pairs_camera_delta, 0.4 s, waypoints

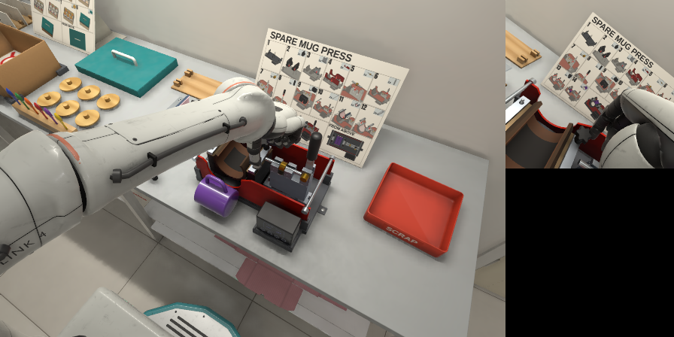R 34 -47 740, 1 58 81, 49 -71 50, 45, tips 21 21 177, 20 113 178, 9 62 105, -14 57 93, -31 56 84. Base. Camera 730, -2 -58 -81

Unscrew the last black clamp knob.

position x=-6 y=-15 z=+12 rotation rx=-0.4 ry=+0.3 rz=-0.2 grip=+1 thumb thumb_x=+0 thumb_y=+0 thumb_z=+0 index index_x=+1 index_y=-1 index_z=+0 middle middle_x=+0 middle_y=-1 middle_z=+0 ring ring_x=+0 ring_y=+1 ring_z=+0 little little_x=+1 little_y=+0 little_z=+0 | base forward=+0 left=+0 turn_left=+0.0
